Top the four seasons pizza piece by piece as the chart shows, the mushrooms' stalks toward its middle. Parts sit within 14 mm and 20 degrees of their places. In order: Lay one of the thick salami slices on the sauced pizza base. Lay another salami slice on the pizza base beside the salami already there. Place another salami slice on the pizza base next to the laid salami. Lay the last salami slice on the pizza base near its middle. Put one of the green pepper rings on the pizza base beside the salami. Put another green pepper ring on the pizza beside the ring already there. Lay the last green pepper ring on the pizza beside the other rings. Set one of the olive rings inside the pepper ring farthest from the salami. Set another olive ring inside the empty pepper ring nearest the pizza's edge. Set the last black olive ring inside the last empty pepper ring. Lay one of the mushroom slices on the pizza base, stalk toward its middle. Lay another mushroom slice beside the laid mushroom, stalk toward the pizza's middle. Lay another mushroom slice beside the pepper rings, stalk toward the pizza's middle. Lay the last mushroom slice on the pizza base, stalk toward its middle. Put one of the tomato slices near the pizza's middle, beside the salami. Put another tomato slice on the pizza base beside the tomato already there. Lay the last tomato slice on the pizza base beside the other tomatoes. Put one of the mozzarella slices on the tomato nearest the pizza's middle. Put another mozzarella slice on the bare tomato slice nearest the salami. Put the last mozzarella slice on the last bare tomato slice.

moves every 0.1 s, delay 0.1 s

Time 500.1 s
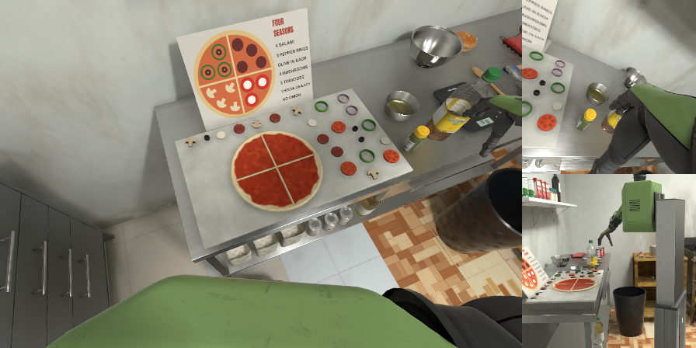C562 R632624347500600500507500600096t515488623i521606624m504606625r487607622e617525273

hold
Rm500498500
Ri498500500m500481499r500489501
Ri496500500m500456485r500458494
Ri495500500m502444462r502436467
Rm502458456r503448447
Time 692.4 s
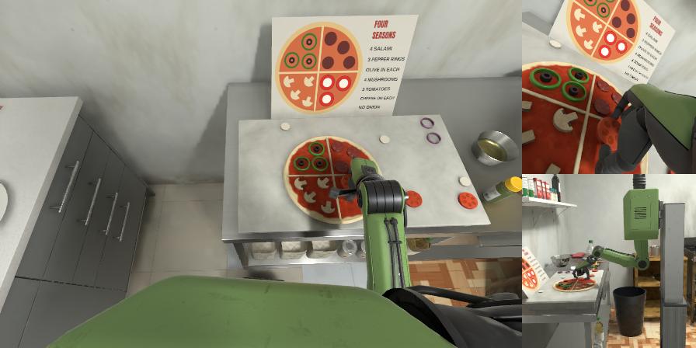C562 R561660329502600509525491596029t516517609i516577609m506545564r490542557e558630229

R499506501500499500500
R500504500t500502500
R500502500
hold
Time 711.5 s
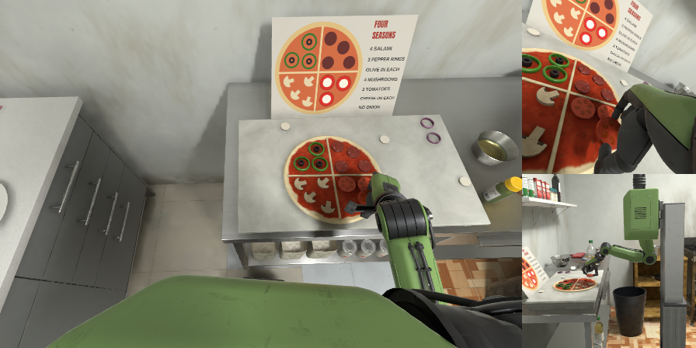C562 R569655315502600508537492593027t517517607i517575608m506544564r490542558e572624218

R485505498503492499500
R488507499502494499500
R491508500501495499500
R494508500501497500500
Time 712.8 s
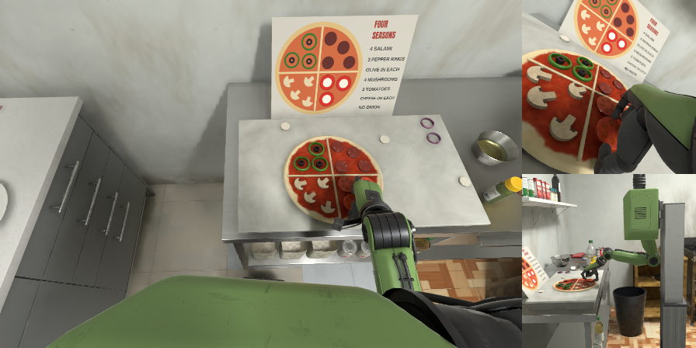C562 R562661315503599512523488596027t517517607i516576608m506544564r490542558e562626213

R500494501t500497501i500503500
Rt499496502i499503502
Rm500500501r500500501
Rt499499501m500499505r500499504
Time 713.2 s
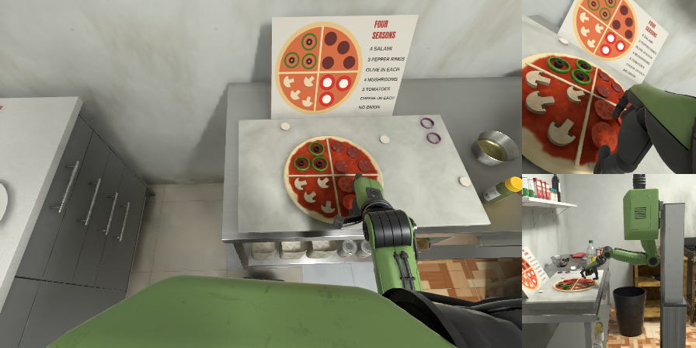C562 R562659316503599512523487596033t516514608i516579609m506544564r490542558e563626213

Rm500500506r500499505
R500499500m500500506r500499505
R500496500500501500500m500500505r500499504
R500493501m500499504
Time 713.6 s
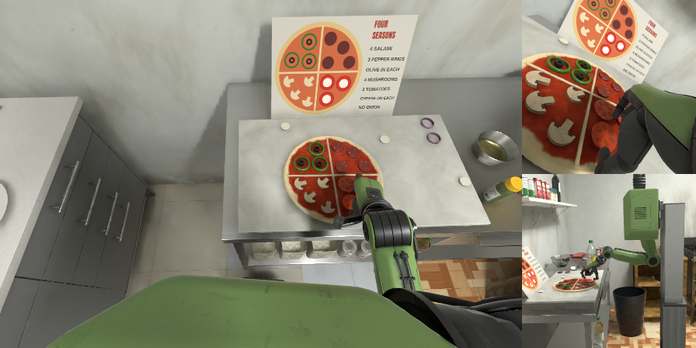C562 R562659316503599512523487596033t515513609i515580610m506544570r490541563e563626213

R501492503500502500500r500500502
R503492506500502501500t500501500
R506494508500503500500t500501499i500499499
R508496510499504500500t500501500i500499500
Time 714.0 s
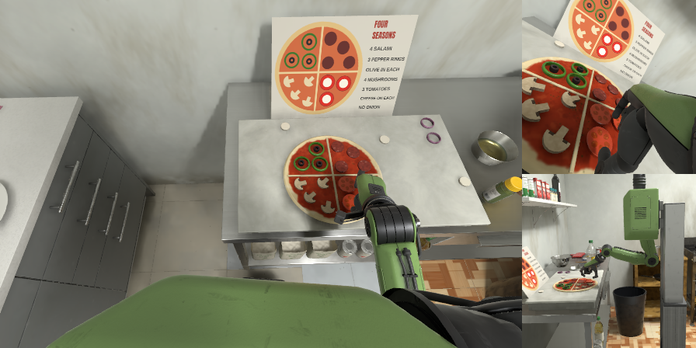C562 R563656317503599512526488596033t515514609i515580610m506543574r490540566e564626216

R509498512499505501500t500503499i500497499m500500499r500500499
R510498514499505501500t501502498i501498498m500501501r500499500
R511499516498505501500t500502499i500498499m500501500r500500499
R513500518498506501500t500501499i500499499m500500501r500500501
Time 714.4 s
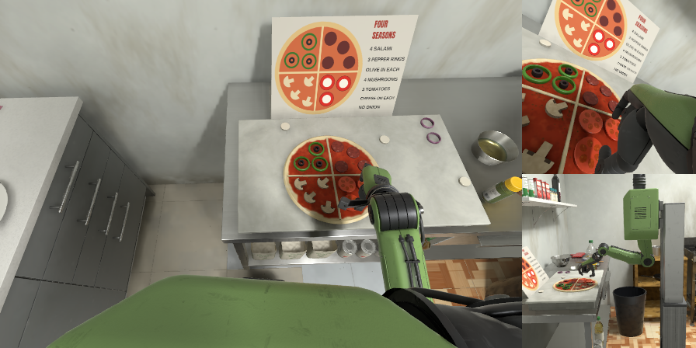C562 R567654323502599510533490594029t516516607i516577608m506543574r490540565e566627225

R514500520498506501500
R515500522498506501500
R515500523498506501500t501501500i500499500
R515500524498506501500
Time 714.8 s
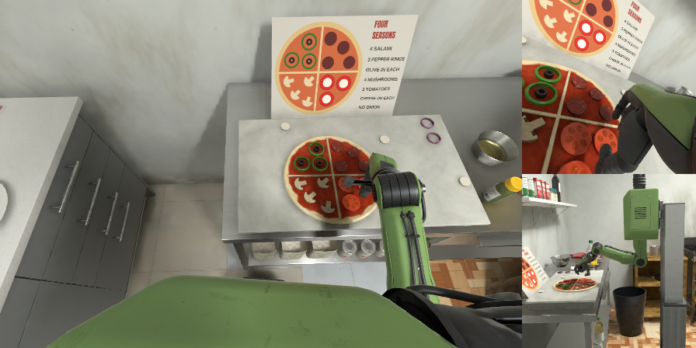C562 R572655331502600507541493591028t516517607i516576608m506543574r490540566e568628233

R516500525498506501500t501504499i501497499m500500499r500500499
R517501526498506501500t500501499i500499500m500501500r499500500
R518501526498506500500r499500500
R519500526498505500500r500500501
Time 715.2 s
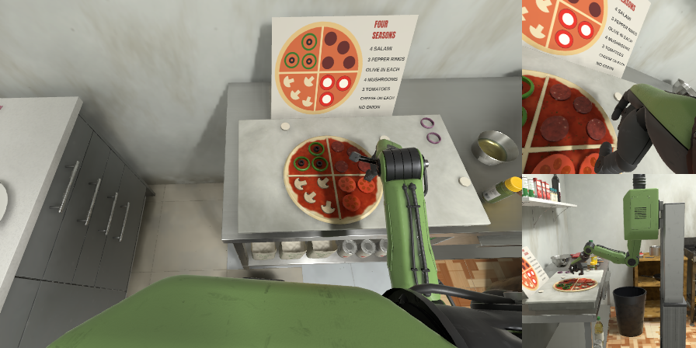C562 R579655342501600504550497587024t517520606i517574607m506543574r490540566e569627247

R518501527499504500500r501500500
R517502526499504500500m500499500
R516503523499503500500
R515503521499502500500
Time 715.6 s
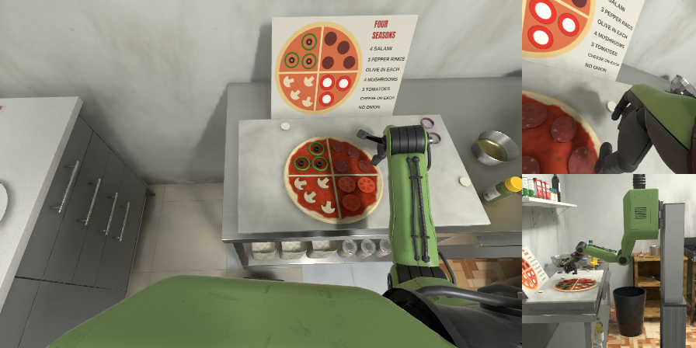C562 R588656355500600500556500583025t516519606i516574608m506544574r490540566e571623262

R514503519
R513504518500501500500
R512504517501501500500
R511505515
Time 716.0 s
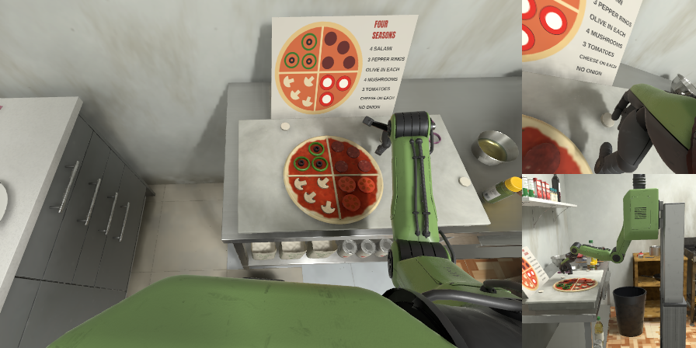C562 R593658362500600499558501582025t516519606i516574608m506543574r490540566e572620269

R509507513
R507508511
R505508507
R504509504
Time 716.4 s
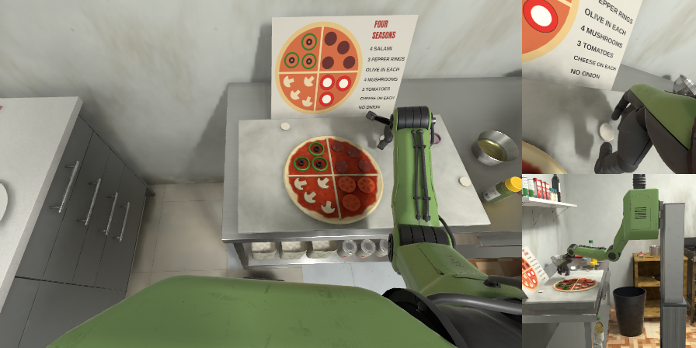C562 R597661368500600500558500581025t516519606i516574608m506543574r490540566e572617275

R502508502
R501507501500499500500
R500506500
R500503500
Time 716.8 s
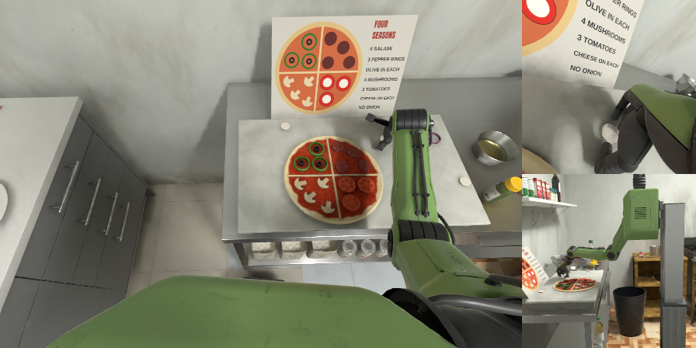C562 R598665370500600500557500582025t516519606i516574608m506543574r490540566e572617276

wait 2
R500500500
hold
Rt500503500i500496500
Rt501504500i501495500
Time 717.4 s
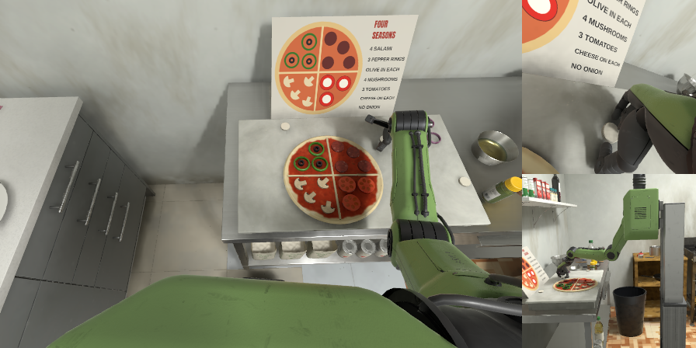C562 R598666370500600500557500582025t516519606i516574608m506543574r490540566e571617276

Ri501495500
Ri501495500
Rt500502500i500495500
Rt500503500i500495500
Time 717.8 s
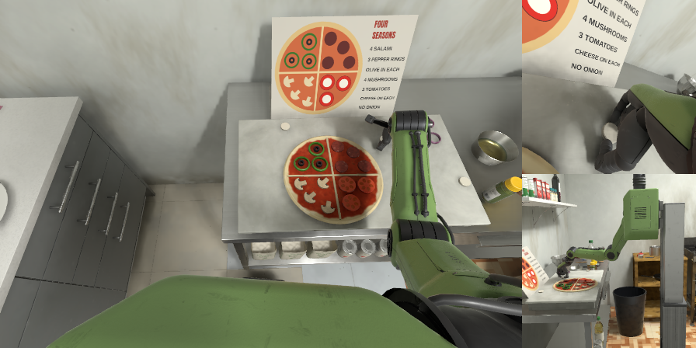C562 R598666370500600500557500582017t517523606i517567608m506543574r490540566e571617276

Rt500503500i500495500
Rt500499500i500499500
Rt500501500i501498499m500500499r500500499
Rt500503499i501497498m500500497r500500497
hold
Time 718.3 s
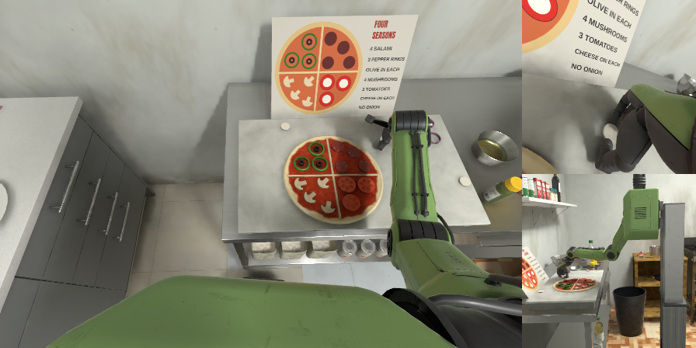C562 R598666370500600500557500582015t517524606i518565608m506543574r490540566e571617276

Rt500504499i500495499m500500497r500500497
Ri500495498m500500497r500500497
Rm500500497
Rm500500497r500500497
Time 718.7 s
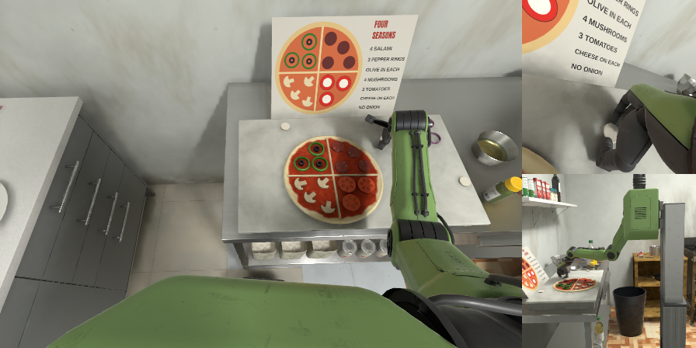C562 R598666370500600500557500582014t517526607i517566608m506543569r490540561e571617276

Rt500501499i501496499m500500497
R500498500m500501498r499501498
R500494499r499501500
R499490499500501500500m500500501
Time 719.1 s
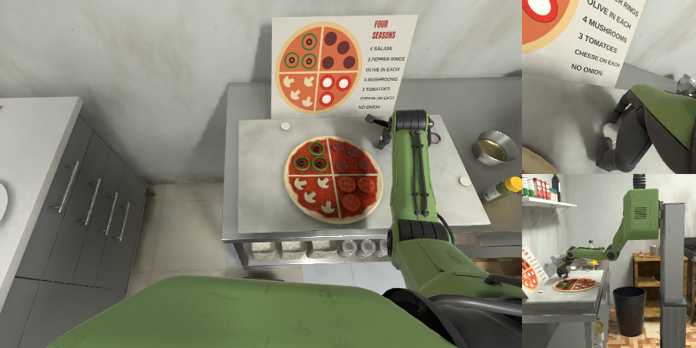C562 R598664369500600500557500582014t517526607i518566608m506544566r490541559e572617276

R497489498i500496498r500500501
R496490496
R494490493
R492491491
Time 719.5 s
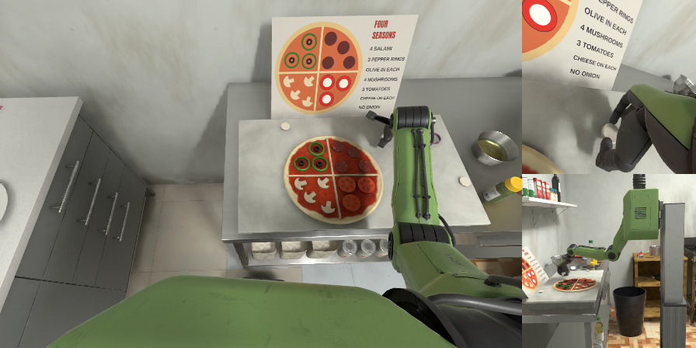C562 R596660368500600500558500581014t517525607i517565608m506544567r490541560e572618274

R490493489500499500500
R488494486500498500500
R486495484500498500500
R484497483500497500500
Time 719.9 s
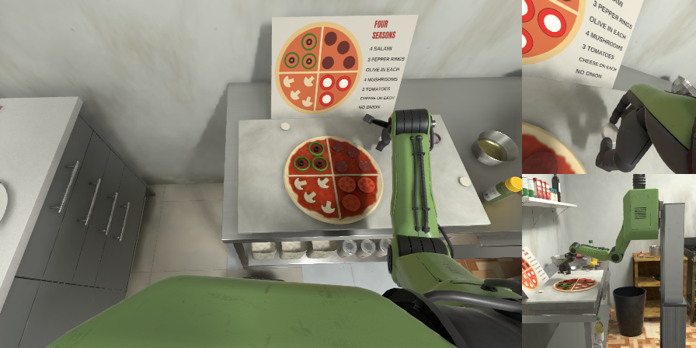C562 R592657363500600500557500582014t517525607i517565608m506544567r490541560e571620270

R482498483500497500500
R481499482500497500500
R481499481499496500500
R480499480499495500500
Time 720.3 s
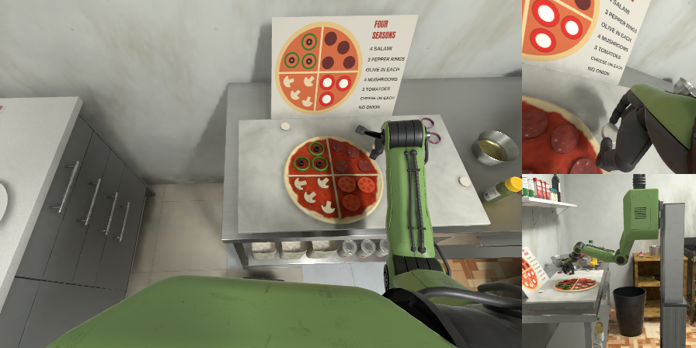C562 R584656354500600500552500585014t517525607i517565608m506544567r490541560e569624262

R479499479500495500500
R479499479500495500500
R480499480500495500500
R482499481499495500500
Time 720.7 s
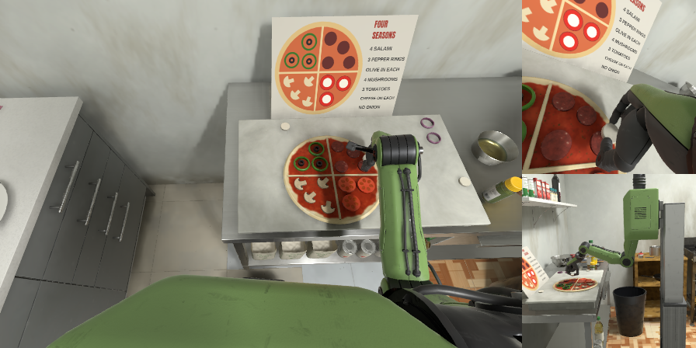C562 R576656345500600501545499589014t517525607i517565608m506544567r490541560e566627253

R483500482499495500500
R484500483500495500500
R485501484500495500500
R486501485500495500500
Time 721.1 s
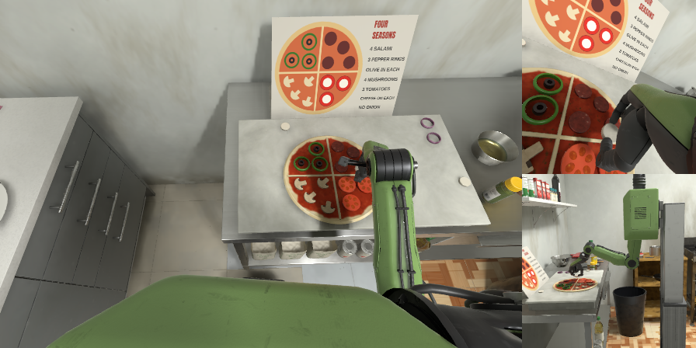C562 R569655337500600500538500592014t517525607i517565608m506544567r490541560e563629245

R486502487500496500500
R488502489500496501500
R490503490500496500500
R492504492499497500500
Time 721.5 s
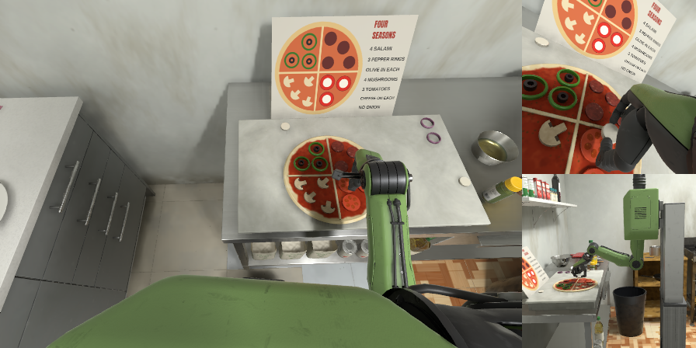C562 R563656331500600501531499595014t517525607i517565608m506544567r490541560e559630237

R494505494499498500500
R495507496500498500500
R497508498
R498506500
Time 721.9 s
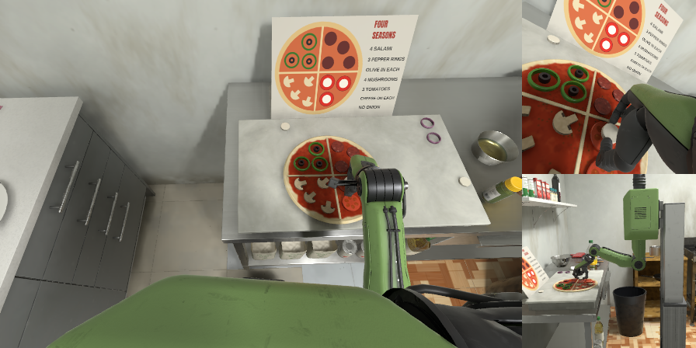C562 R561659329500600500529500596014t517525607i517565608m506544567r490541560e557631235

R499504500
R500502500500500500500
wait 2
R500500500
R500501500
hold
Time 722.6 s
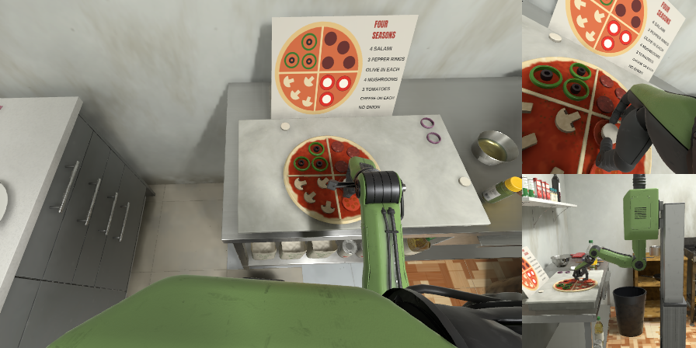C562 R561660329500600500529500596014t517525607i517565608m506544567r490541560e557631234

R500501500
R499501500
R499501500500499500500
R499501500
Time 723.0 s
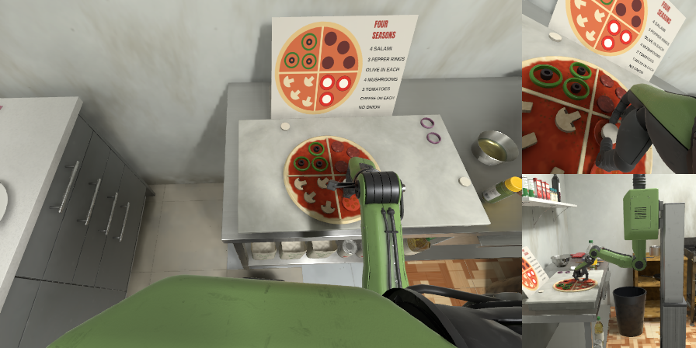C562 R561661329500600500529500596014t517525607i517565608m506544567r490541560e557631234

R500502500
hold
hold
R500501500
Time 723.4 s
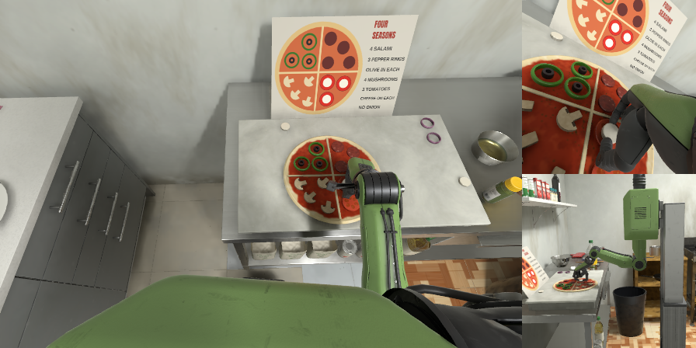C562 R561661329500600500528500596014t517525607i517565608m506544567r490541560e557631234

R500502500
hold
R500500500
hold
hold
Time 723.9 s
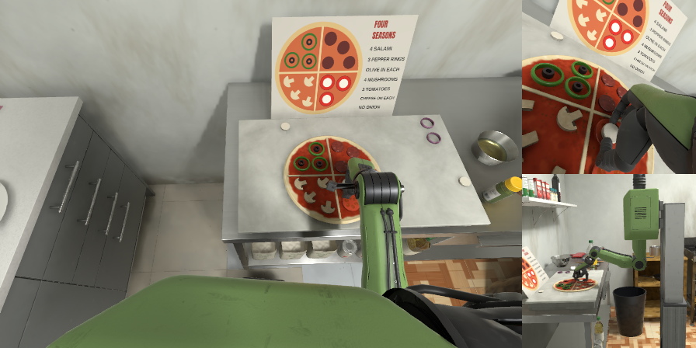C562 R561662329500600500528500596014t517525607i517565608m506544567r490541560e557631234

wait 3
R500499500t499501499i500497499
R500498500i500499500
R500496500t500499500i500501500
R500495501t500497500i500502500
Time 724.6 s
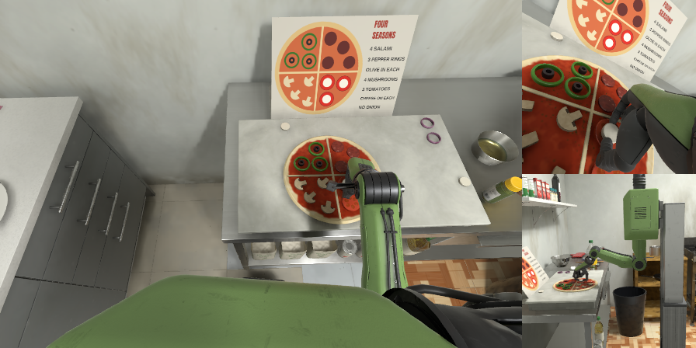C562 R561661329500600500528500596014t517525607i517566608m506544567r490541560e557631234

R500496501500501500500t500496501i500504500
Rt500496500
R500500500500500500500t500499500i500504500m500500503r500499503
Rt500501499m500500505r500499504
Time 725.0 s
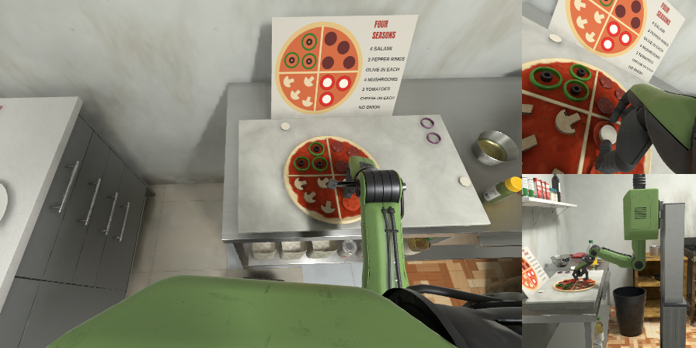C562 R561660330500600500529500596020t517521607i517570608m506543568r490541560e557631235

R500500500m500500505r500499505
R501497500m500500504
R502494500500501500500r500500502
R505492499500502500500i500499499
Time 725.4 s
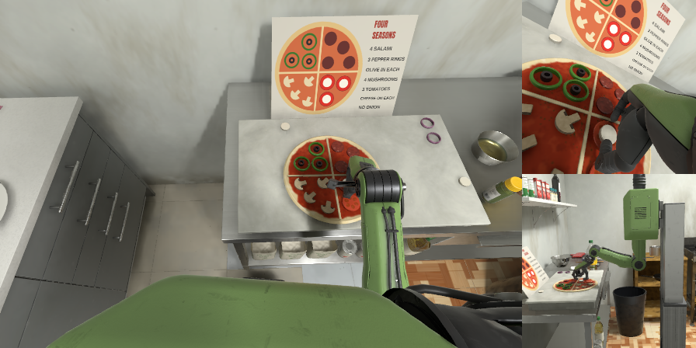C562 R561659330500600500529500596020t517522606i517572608m506543573r490540565e557631235

R508492499500504500500i499500499
R510494500500505500500
R513497501500506500500t499499500
R516498501500507500500i500501500
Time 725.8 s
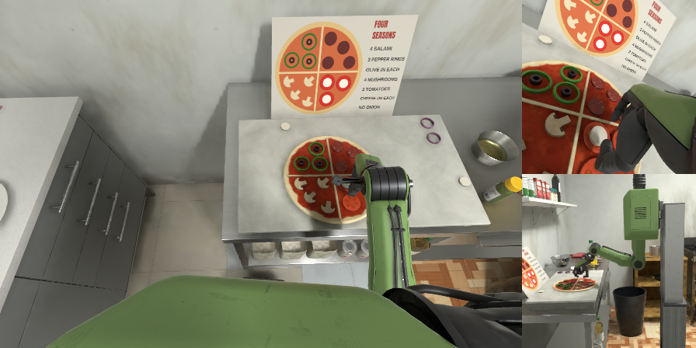C562 R564656329500600500534500594020t517523606i517571607m506543574r490540565e560630236

R518499501500508500500i500501500
R520499501500508500500t500499500
R522499500500509500500t500499500i500501500
R523500501500510500500
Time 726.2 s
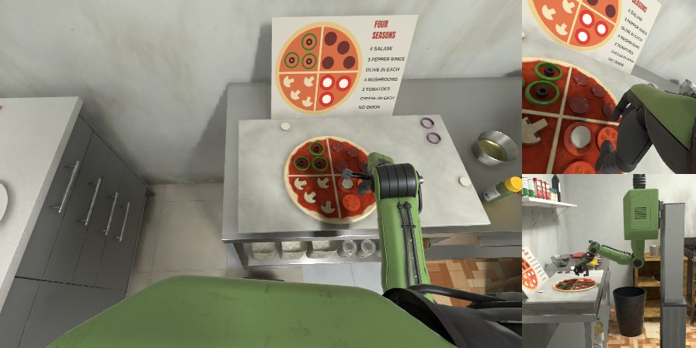C562 R573656330500600500546500589022t516521606i517572607m506543574r490540565e569628237

R525500503500511500500t500499500i500501500
R527499503500512500500
R528499501500513500500t500499500i500501500
R530500500500514500500
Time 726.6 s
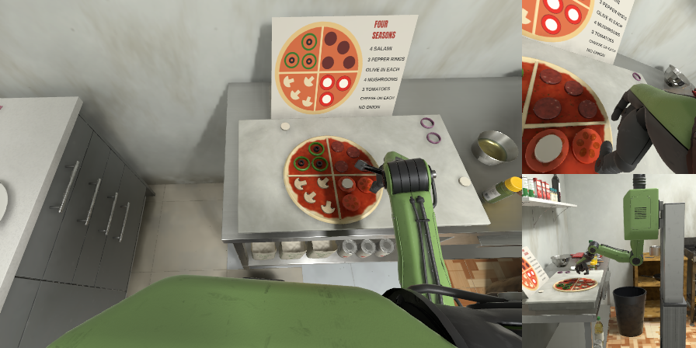C562 R583656331500600500559500581023t516520606i517573608m506543574r490540565e574626238

R532501500500514500500t500499500i500501500
R532501501500515500500
R532500501499515500500
R532499501499515499500
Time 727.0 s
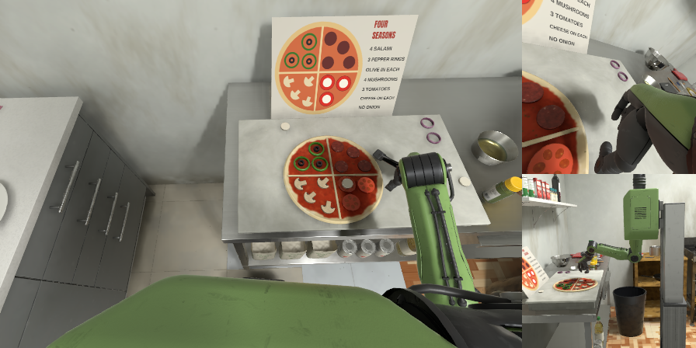C562 R598656331499600500577501563025t516519606i517574608m506543574r490540566e584621242

R532499501500515499500
R531499501500515500500
R531499500500516500500
R532500500500515499500
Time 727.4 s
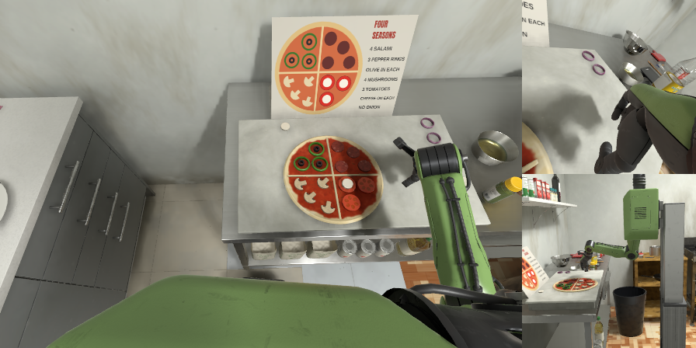C562 R611656332499600500590501544025t516519606i517574608m506543574r490540566e589617247

R531503499500515499500
R531503499500514500500
R530502500500513500500
R528502500500512500500
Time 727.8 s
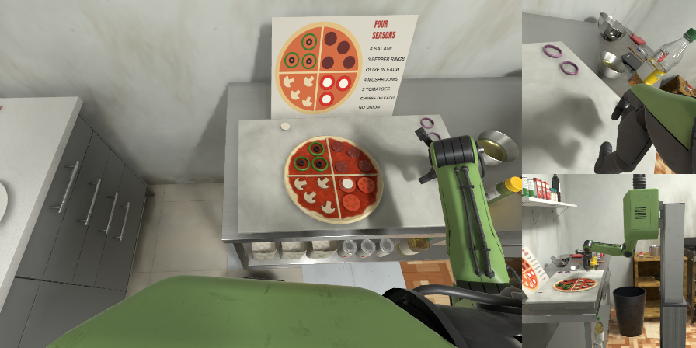C562 R625658332499600500597501523025t516519606i517574608m506543574r490540566e592614252

R526502499500510499500
R525502499500509499500
R523503500500508500500
R520503500500506500500
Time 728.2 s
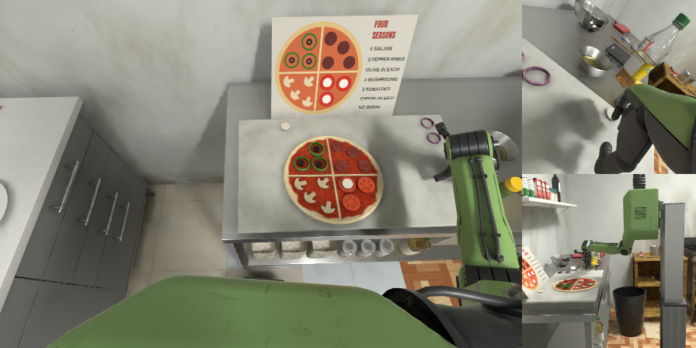C562 R636659332500600500600500507025t516519606i517574608m506543574r490540566e594611257

R519503499500504499500
R517504499500502499500
R514505500
R510507500
